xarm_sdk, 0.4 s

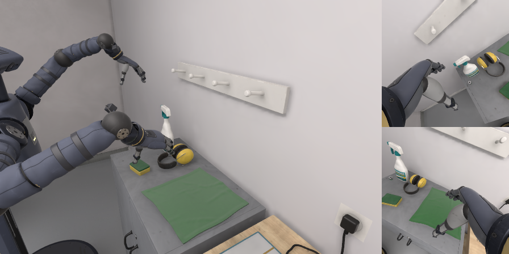R 493 -471 268, 8 37 -93, 99 8 11, 96, tips 15 -12 123, 21 106 124, 4 106 125, -13 107 122, -28 104 102. L 597 35 414, 0 0 -100, -100 0 0, 96, tips 15 12 123, 21 -106 124, 4 -106 125, -13 -107 122, -28 -104 102. Camera 278 -1098 645, 47 79 -39, 86 -51 0
right.set_servo_cartesian([492.7, -470.9, 268.0, 172.9, -21.0, 97.4])
right.set_gripper_position(850)
right.move_thumb(14.9, -12.0, 123.1)
right.move_index(21.1, 105.6, 124.2)
right.move_middle(3.9, 106.3, 125.3)
right.move_ring(-12.6, 106.7, 121.6)
right.move_little(-28.2, 104.4, 102.2)
left.set_servo_cartesian([596.6, 35.3, 413.6, -179.9, 0.0, -89.9])
left.set_gripper_position(850)
left.move_thumb(15.0, 12.0, 123.1)
left.move_index(21.1, -105.6, 124.2)
left.move_middle(4.0, -106.2, 125.3)
left.move_ring(-12.6, -106.9, 121.5)
left.move_little(-28.2, -104.4, 102.2)

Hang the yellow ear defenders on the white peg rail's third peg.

right.set_servo_cartesian([546.5, -402.0, 220.1, 168.5, -22.7, 110.8])
left.set_servo_cartesian([596.8, 35.6, 413.6, -180.0, 0.0, -89.9])
